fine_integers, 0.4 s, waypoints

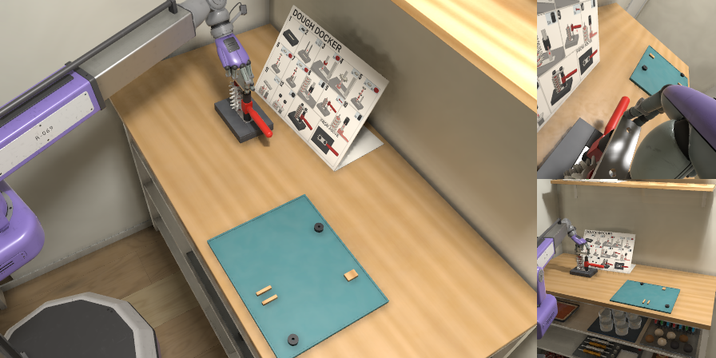R 815 -54 167, 4 -2 -100, -25 -97 1, 82, tips 15 -1 122, 24 96 121, 6 95 123, -8 28 64, -17 31 56. Base. Camera 29 -940 1172, 45 44 -78, 70 -71 0
81485,-5403,16714,31042,-3964,583,8155,1542,-107,12229,2373,9576,12148,596,9520,12300,-785,2825,6395,-1698,3072,5594,0,0,0

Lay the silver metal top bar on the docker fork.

81396,-5371,16431,31039,-3960,592,6685,1529,1426,12314,2343,8999,12242,591,8619,12303,-800,2838,6253,-1661,3069,5656,0,0,0
